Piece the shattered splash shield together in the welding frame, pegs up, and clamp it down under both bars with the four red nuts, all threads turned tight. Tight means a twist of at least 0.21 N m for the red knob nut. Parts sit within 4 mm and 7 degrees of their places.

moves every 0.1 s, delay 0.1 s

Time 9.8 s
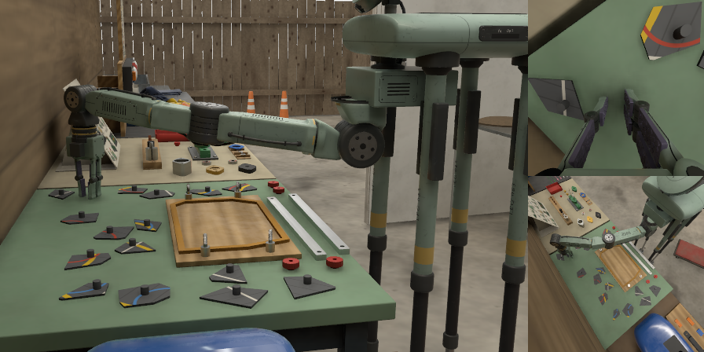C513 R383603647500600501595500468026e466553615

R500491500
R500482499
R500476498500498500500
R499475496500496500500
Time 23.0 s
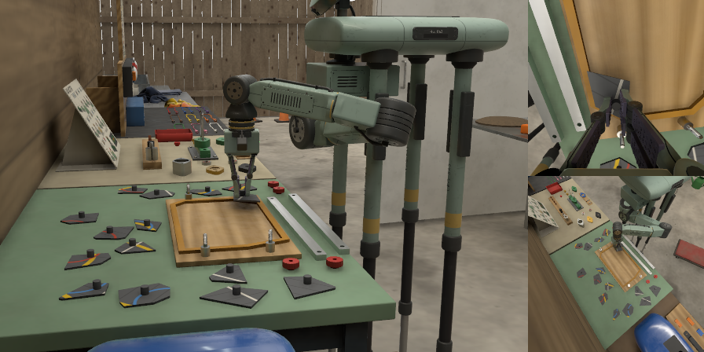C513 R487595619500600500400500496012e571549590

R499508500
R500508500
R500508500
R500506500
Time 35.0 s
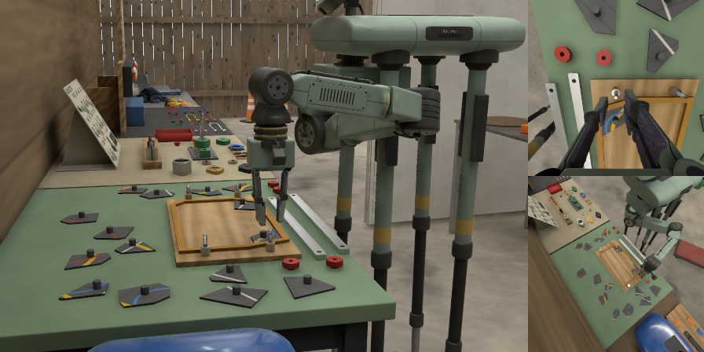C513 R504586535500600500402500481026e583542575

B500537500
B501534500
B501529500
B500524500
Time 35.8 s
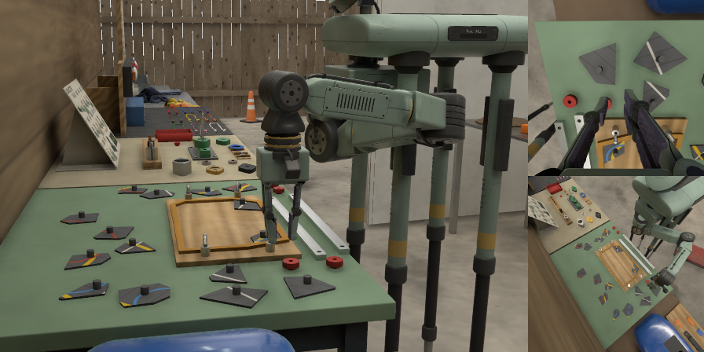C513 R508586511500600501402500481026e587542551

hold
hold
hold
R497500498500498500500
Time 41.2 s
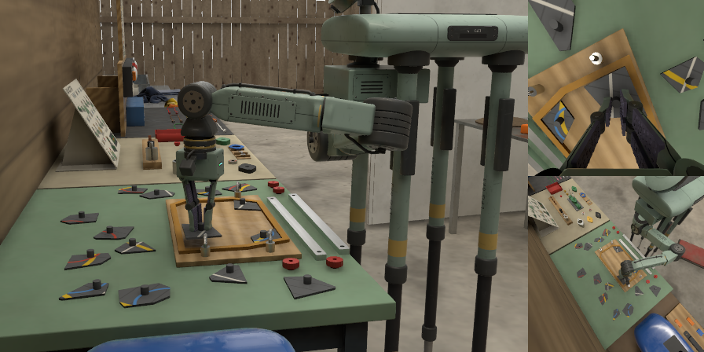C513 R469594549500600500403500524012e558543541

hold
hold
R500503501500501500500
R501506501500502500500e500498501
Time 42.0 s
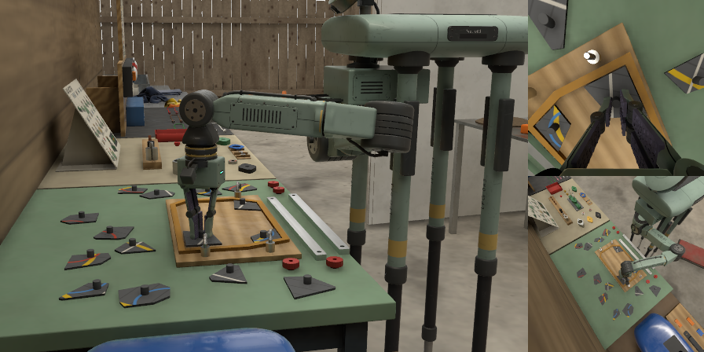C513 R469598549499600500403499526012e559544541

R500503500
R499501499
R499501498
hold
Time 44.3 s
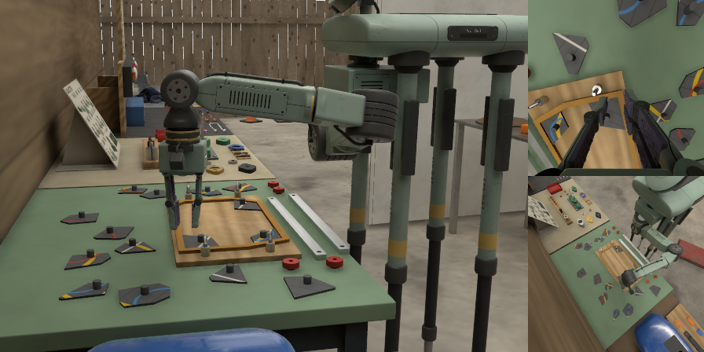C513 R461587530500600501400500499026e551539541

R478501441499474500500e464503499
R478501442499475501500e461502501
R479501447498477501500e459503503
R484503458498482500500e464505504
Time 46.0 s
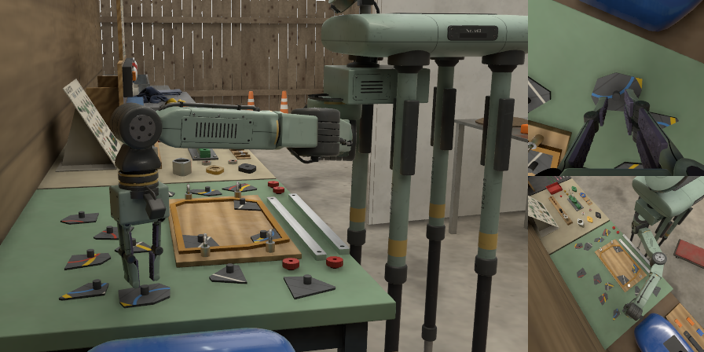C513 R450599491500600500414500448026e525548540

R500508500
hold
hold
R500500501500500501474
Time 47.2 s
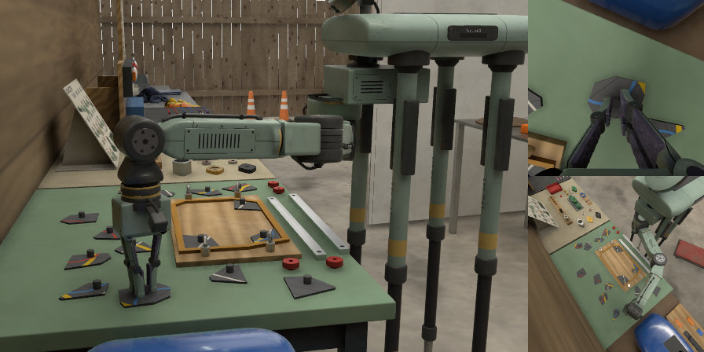C513 R450603490499600500414499448012e526550540

R500491500
R501480501500499500500e497487502
R504469506500495499500e502481504
R507464514500490500500e510479502
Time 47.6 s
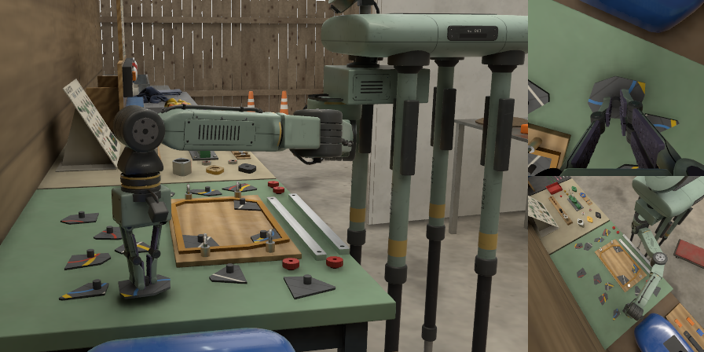C513 R451597491500600500415500447012e526547540

R514470528500481500500e529480501
R523480540501472500500e542481500
R528489549501466500500e549483502
R529497553502464500500e547485505
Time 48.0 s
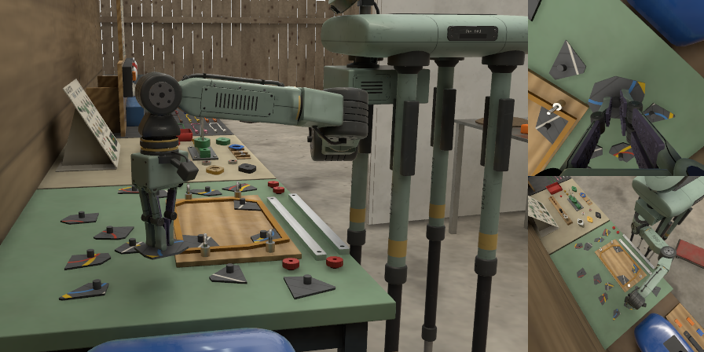C513 R458586505499600498438498422012e538538541

R528500554502463500500e543485508
R529501555502462499500e540493507
R530500555502462500500e537498507
R529501554502463500500e535503507
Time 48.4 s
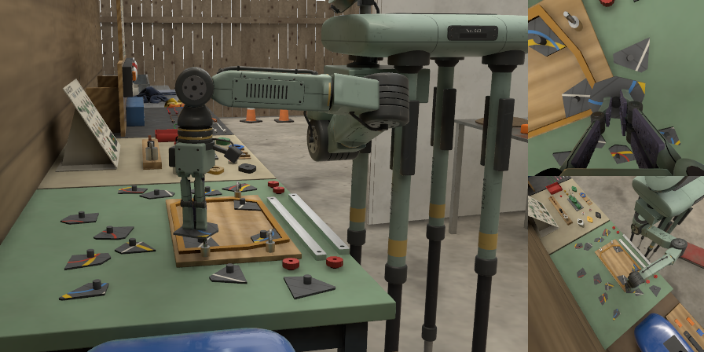C513 R470585528499600499489499401012e557532544

R527500551502465500500e529504507
R525502546502468499500
R518510533502477499500
R510518520501486500500
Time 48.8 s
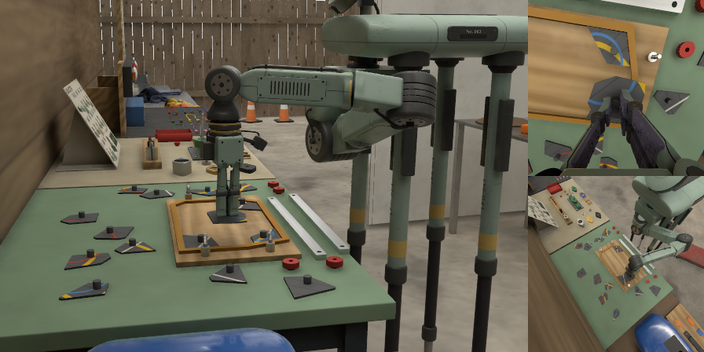C513 R482586549500600499537499407012e571532548

R504521509501493500500
R501519503
R500511501
hold
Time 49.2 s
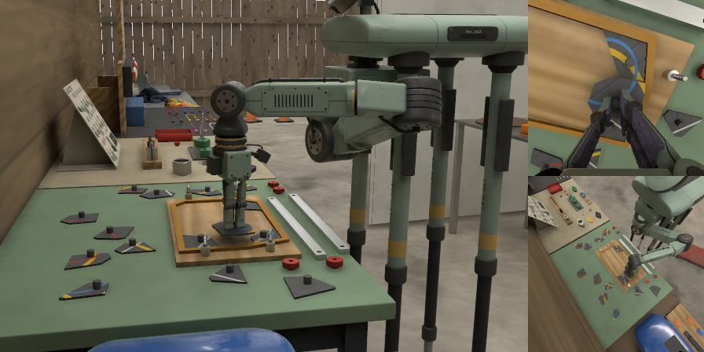C513 R484594553500600500545500411012e574534548

hold
R499503498
R499506498e499501499
R499508499e499501499
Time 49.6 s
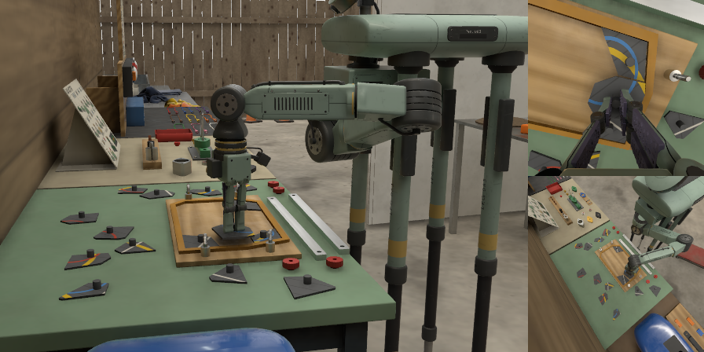C513 R483596552500600500545500411012e574535548

R499508499e500501499
R500508499
R500506500
R500503500
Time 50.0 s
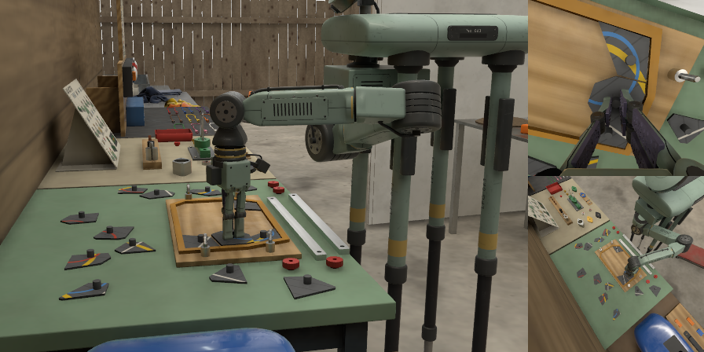C513 R483599552500600500545500411012e573536547

R500501499
R501501498
R501501498
hold
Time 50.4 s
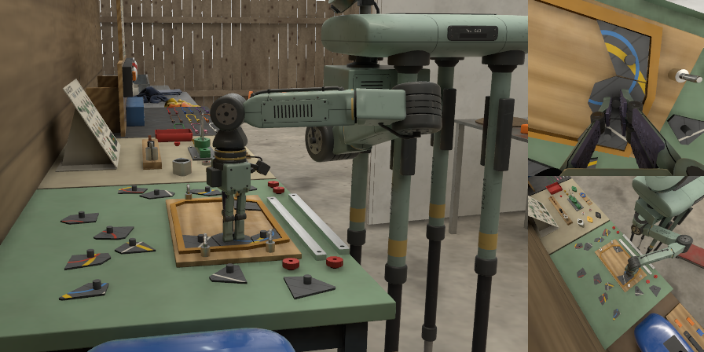C513 R483600551500600500545500411012e574536547

hold
hold
R500500499500501500514
hold
R500500500
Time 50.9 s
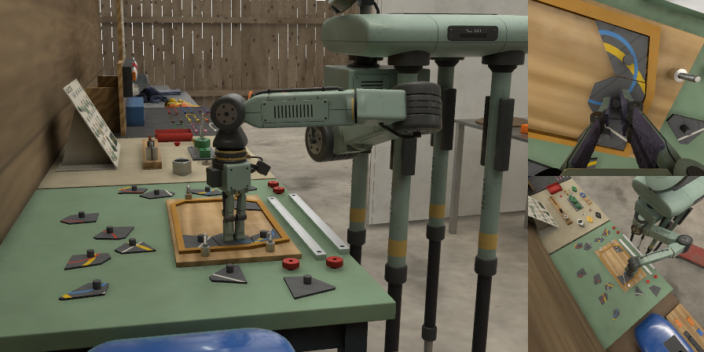C513 R483600551500600500545500410015e574536547

hold
hold
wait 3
R500492500
R500485500
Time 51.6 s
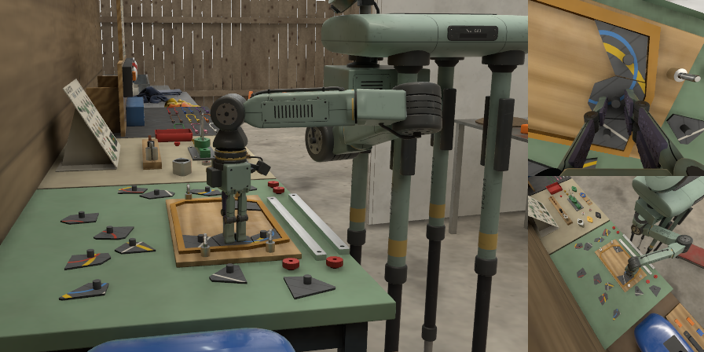C513 R483600551500600500544500410026e574536547

R497482499500502500500
R491483498500506500500
R478490497500516500500e478499493
R465497494500527500500e465504488
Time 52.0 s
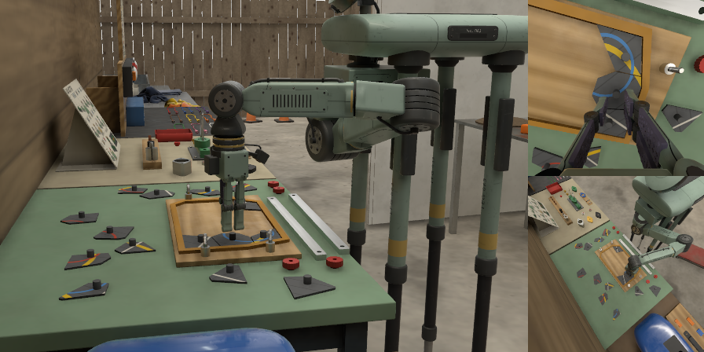C513 R482592551500600500541500409026e572534547

R454500491500535500500e453511485
R449500490500539500500e448512487
R446501490499542500500e445511491
R446501490499542501500e446511495
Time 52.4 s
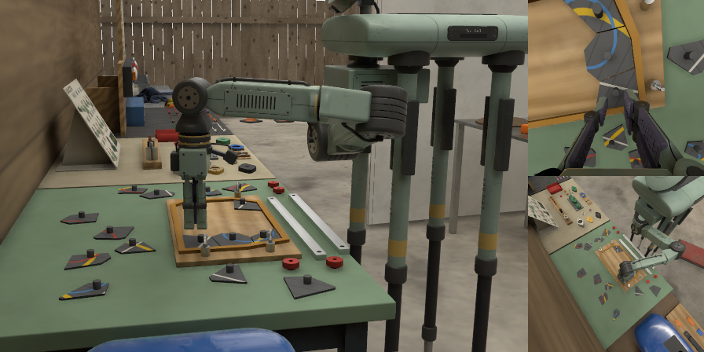C513 R463591547500600501492501400026e553538541

R445500490499542501500e446511499
R446500490499541501500e446510503
R445500490499542501500e446510507
R446500489499542501500e446506512
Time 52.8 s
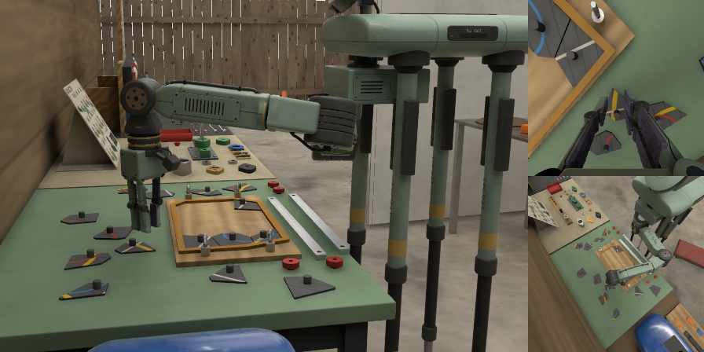C513 R439591543500600501435501424026e529543541

R452501491499537501500
R459500492499532501500
R474500495499520501500
R486500497499510501500
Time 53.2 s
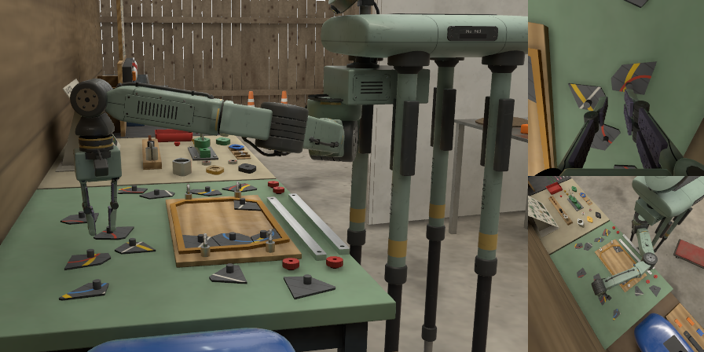C513 R418592539501600501404501471026e507546547

R495500498499504501500
R499500499499501501500
hold
hold
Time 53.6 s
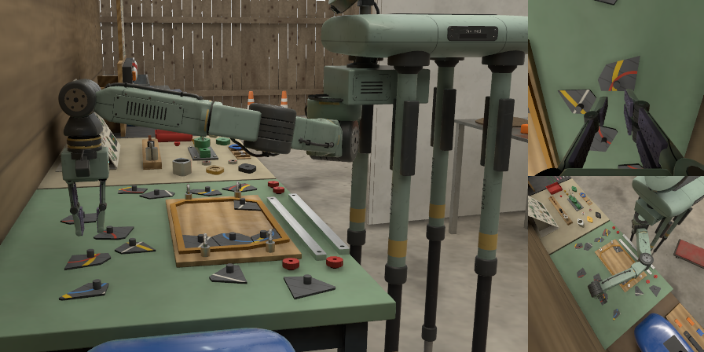C513 R415592538500600500402500480026e503546548

R501506495
R501514491
R502520489
R502520490e503507497
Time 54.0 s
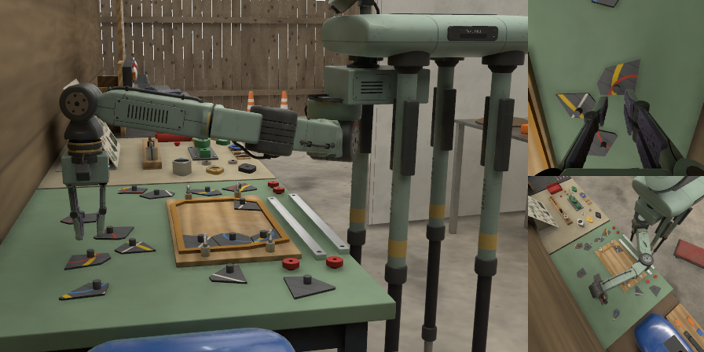C513 R415594536500600500402500480026e504548548

R501518494
R500514499
R500508500
R500502500
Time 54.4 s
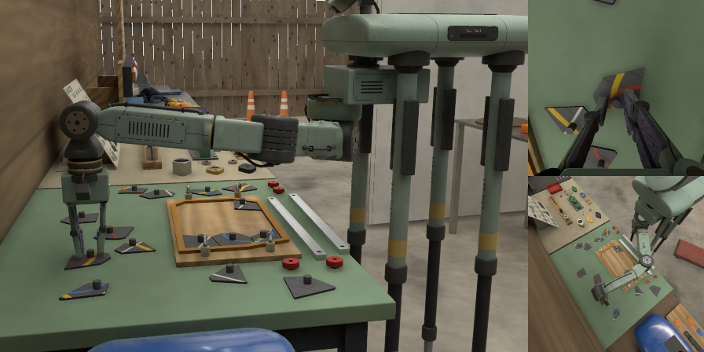C513 R415602534500600500402500480026e504551547

hold
hold
R500500500500500500474
hold
hold
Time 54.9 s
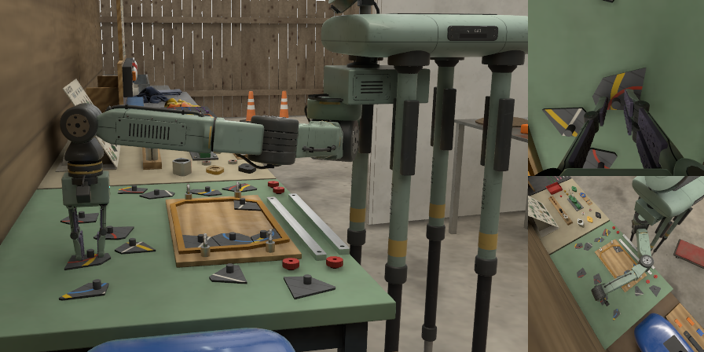C513 R416603534500600500402500480026e505551547

hold
hold
hold
hold
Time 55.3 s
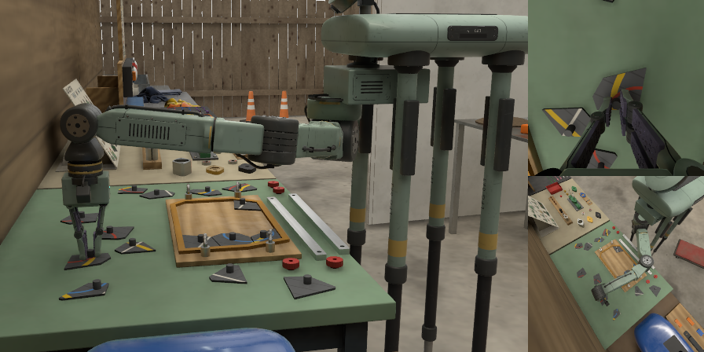C513 R416603534500600500402500480012e505551547

hold
R500498500
R500490500
R500480501500499500500
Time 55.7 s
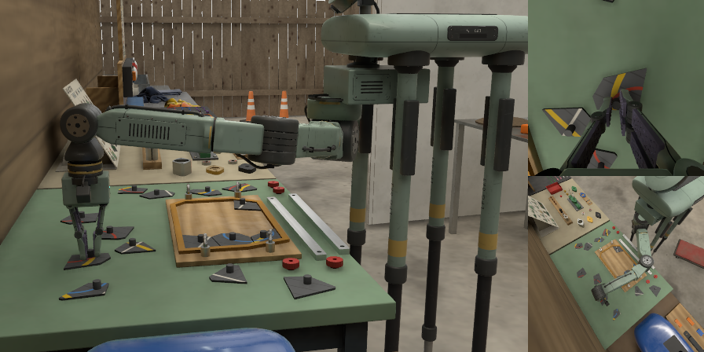C513 R416602534500600500402500480011e505551547

R503470505500495500500
R506465512500488500500e504480502
R512470522500477500500e511480499
R516480532501466500500e517482497
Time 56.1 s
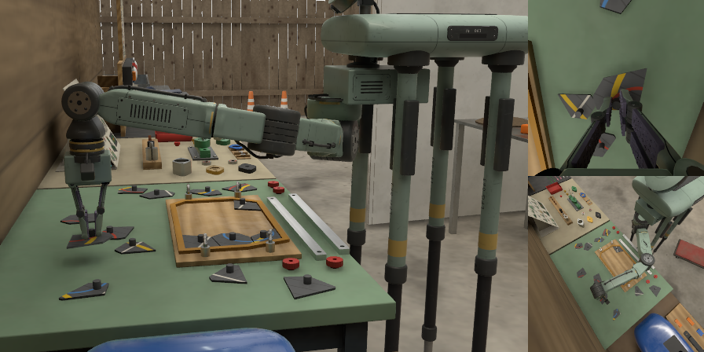C513 R417591536499600500404499471011e505545547

R520490539501458500500
R521497542501456499500
R522500544501454499500e518489497
R523501545501453499500e517485499
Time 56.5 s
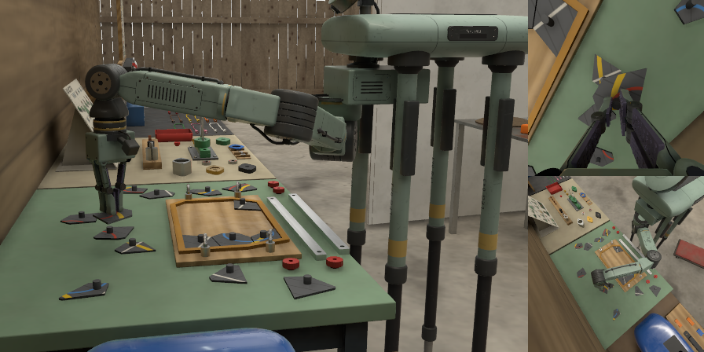C513 R425585552499600499436499423011e514539546

R522500543502454500500e515484501
R522501545502453500500e513486502
R523501545501453500500e508495500
R522500544501454500500e505498499
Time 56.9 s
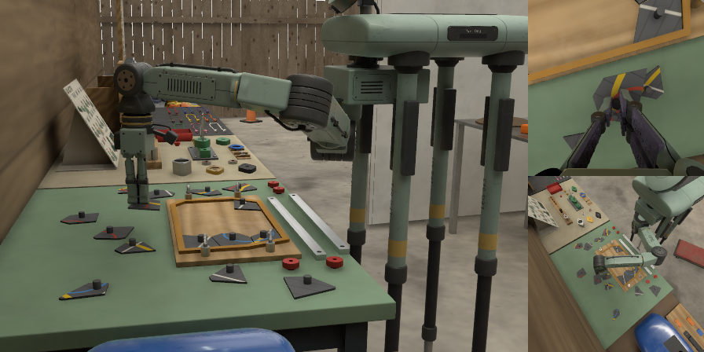C513 R435585572499600499502499400011e521532546

R522500544501453500500e502500499
R522500544501453499500e498503499
R522500544502453499500e496500501
R522501543501454500500e495497503
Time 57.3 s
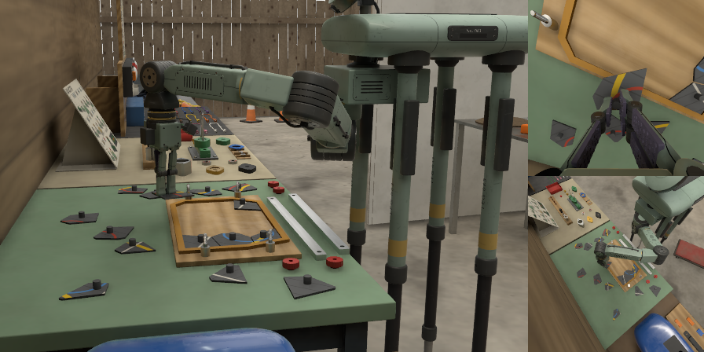C513 R444585591499600499566500425011e522532546

R520501541501457500500e491502502
R518502537501462500500e487507501
R513509527501472499500e489505501
R508518517501483500500e494503501
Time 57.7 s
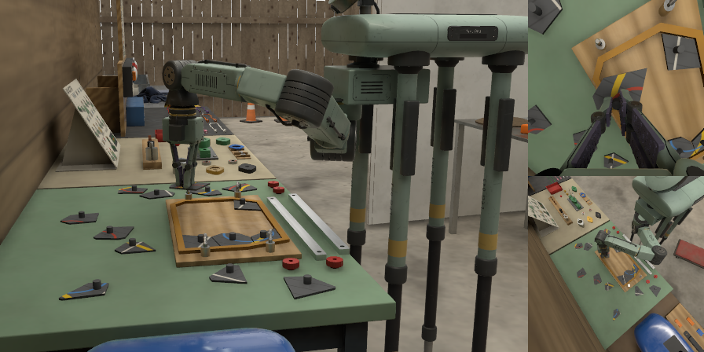C513 R453586608499600499598500479011e519532547

R503521507501492500500e498504499
R501519502
R500511500
hold
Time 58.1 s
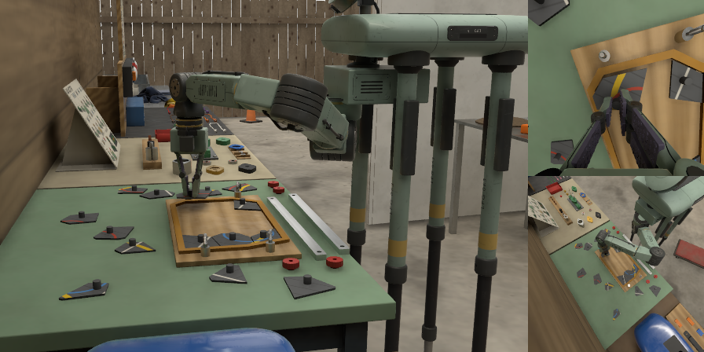C513 R455594613500600500600500495011e517534546

hold
R500503500500499500500
R500506500500498500500
R500508500500498500500
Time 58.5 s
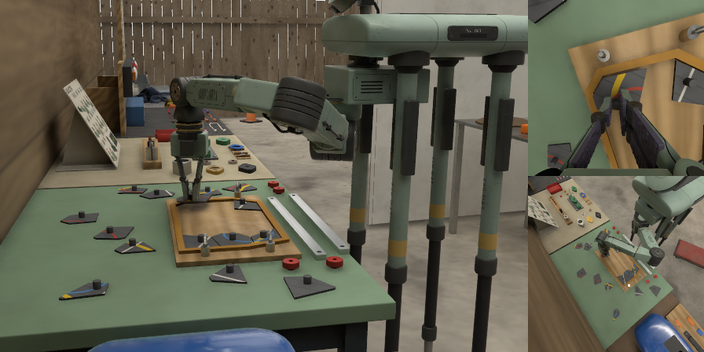C513 R455596613500600500600500496011e517534546

R500509500
R500508500500499500500
R500506500
R499503500
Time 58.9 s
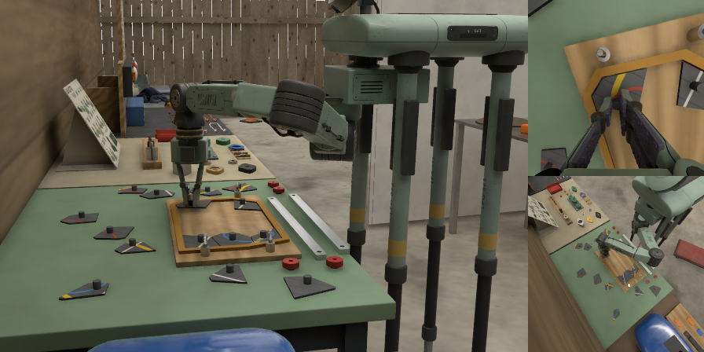C513 R455599613500600500600500498011e516536546

hold
R498501501
hold
hold
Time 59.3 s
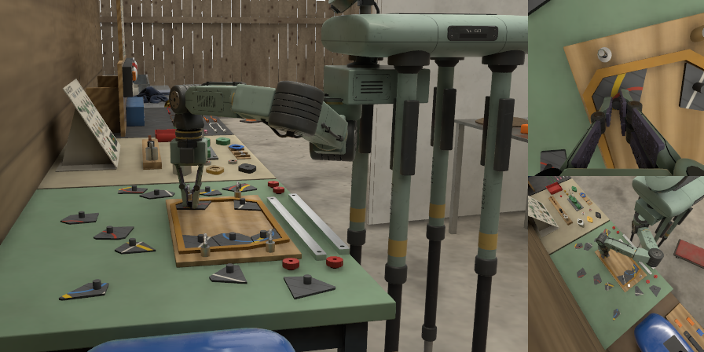C513 R455600613500600500600500498011e516536546

hold
R500500500500500500514
hold
hold
hold
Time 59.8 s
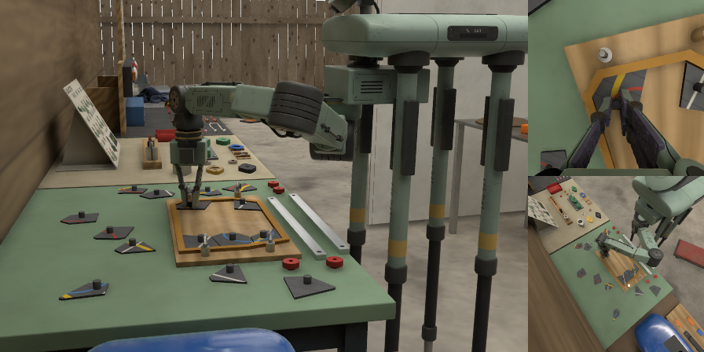C513 R455600613500600500600500498014e515536546

hold
hold
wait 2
R500491500
R499481501
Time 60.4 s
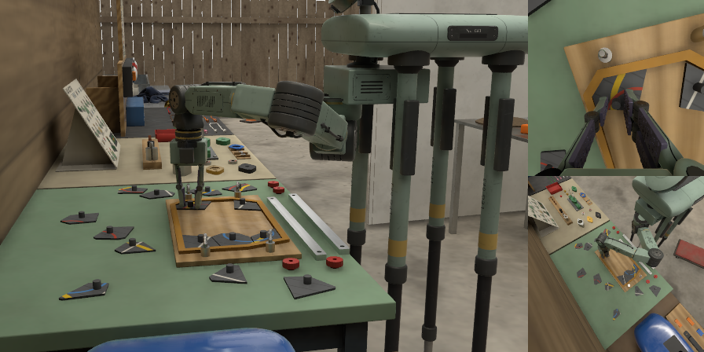C513 R455600613500600500600500498025e515536546

R497473503500503500500
R493473508500507500500
R483481521500516500500e474492514
R472491534500525500500e456498521
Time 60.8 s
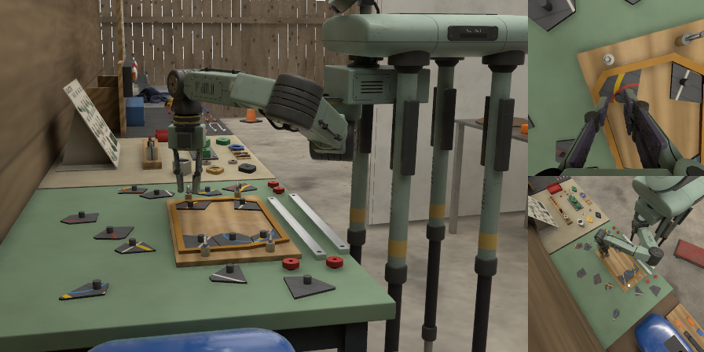C513 R453589615500600500600500493025e514533548

R463498544500533500500e443504529
R459500549500538500500
R457500551500540500500
R460501548500537501500
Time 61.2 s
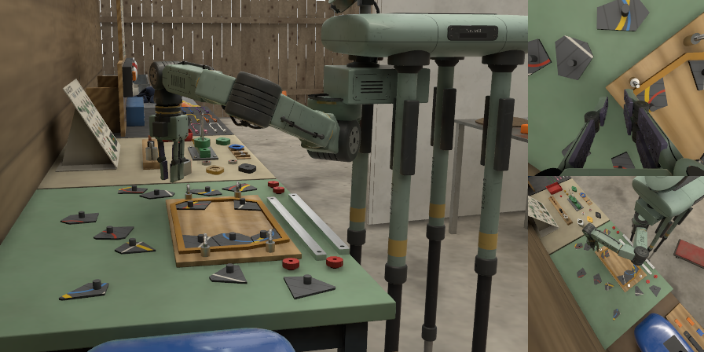C513 R438587633500600500586500449025e491534560

R469504537500529501500e465509534
R479507526500520501500e479504524
R488510514500511501500e489505512
R495512505
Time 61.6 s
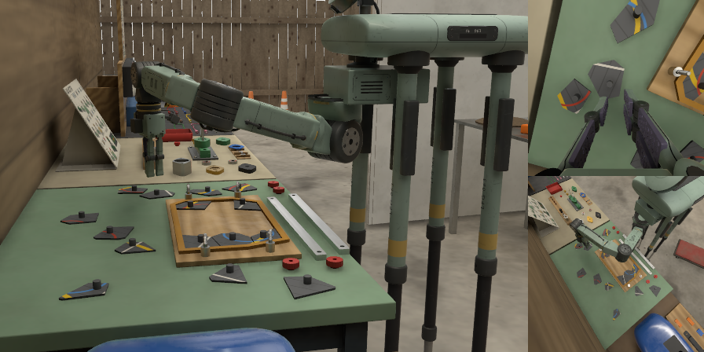C513 R425588649501600499555499417025e474538575

R499508500501501501500
hold
R500500499
hold
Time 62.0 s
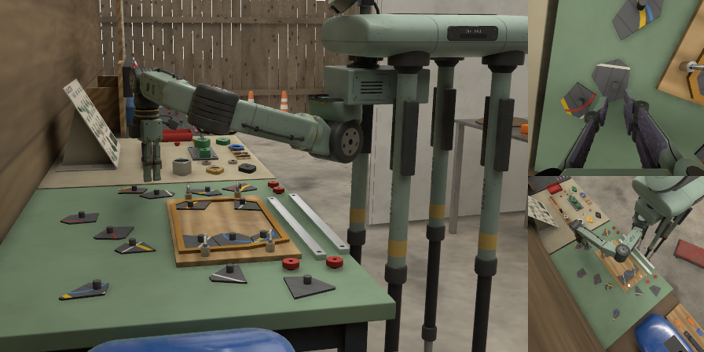C513 R423592651500600500552500414025e473540576

R501501500
R504507503
R507513505
R509518506
